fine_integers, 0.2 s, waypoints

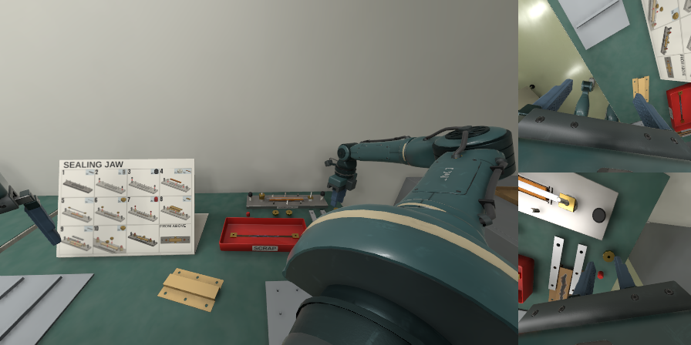R 192 -701 890, -1 0 -100, -30 -95 0, 34. L 479 43 1087, 0 0 -100, 0 -100 0, 110. Base. Head -51 28. Camera 86 -71 1313, 55 -69 -47, -78 -63 0
19157,-70136,88988,-31044,4717,149,3435,47856,4340,108743,31408,4,-6,11000,0,0,0,-8952,4844

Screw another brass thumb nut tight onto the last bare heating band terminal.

18397,-70444,87861,-31193,3572,164,3435,47866,4342,108760,31414,4,-1,11000,14,22,2,-8944,4841
